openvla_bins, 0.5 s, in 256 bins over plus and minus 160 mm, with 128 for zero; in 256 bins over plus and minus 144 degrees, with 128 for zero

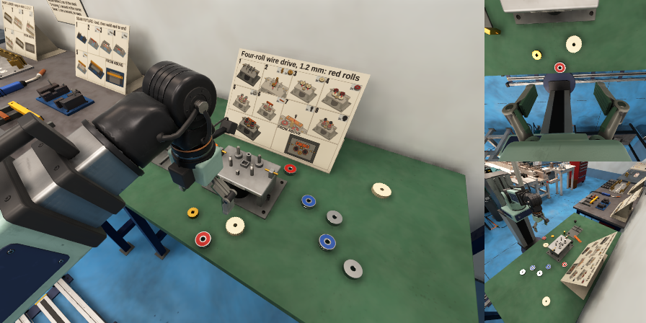R -72 74 447, 3 70 72, 85 36 -38, 96. Base. Camera 546, -2 -69 -72

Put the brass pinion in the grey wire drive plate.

82 128 172 128 128 128 255 128 128 128
